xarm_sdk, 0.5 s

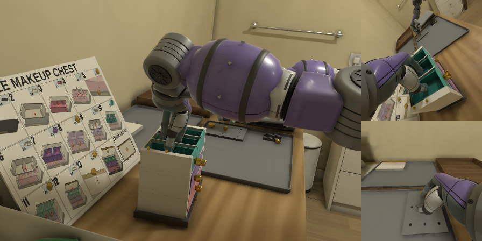R 648 -352 57, 19 49 -85, 94 -34 2, 16, tips 15 25 124, 15 69 125, 6 43 74, -10 40 66. L 689 158 136, 12 1 -99, -7 100 0, 23, tips 15 -28 124, 21 -66 125, 4 -66 125, -13 -67 122. Base. Camera 499 814 426, 24 -92 -32, -95 -28 9
right.set_servo_cartesian([648.0, -352.5, 57.2, 178.8, -32.0, 70.9])
right.set_gripper_position(140)
right.move_thumb(15.3, 25.3, 124.2)
right.move_index(15.3, 68.9, 125.5)
right.move_middle(6.3, 43.4, 74.2)
right.move_ring(-9.8, 40.2, 66.2)
left.set_servo_cartesian([688.6, 158.0, 136.5, 180.0, 7.0, -175.9])
left.set_gripper_position(207)
left.move_thumb(14.8, -27.8, 123.8)
left.move_index(20.8, -66.3, 125.4)
left.move_middle(3.7, -66.0, 124.8)
left.move_ring(-12.6, -66.8, 121.6)
base.move(0.0, 0.0, 0.0)

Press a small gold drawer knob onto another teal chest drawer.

right.set_servo_cartesian([650.7, -365.2, 52.9, 181.2, -33.0, 67.5])
right.set_gripper_position(134)
right.move_thumb(15.2, 26.2, 123.9)
right.move_index(15.6, 68.7, 125.0)
right.move_middle(6.0, 43.5, 74.7)
right.move_ring(-9.8, 40.2, 66.3)
left.set_servo_cartesian([688.7, 158.2, 136.3, 180.0, 7.0, -175.9])
left.set_gripper_position(206)
left.move_thumb(14.9, -27.9, 123.9)
left.move_index(20.7, -66.3, 125.4)
left.move_middle(3.6, -65.9, 124.9)
left.move_ring(-12.6, -66.9, 121.6)
base.move(0.2, -0.1, 0.0)
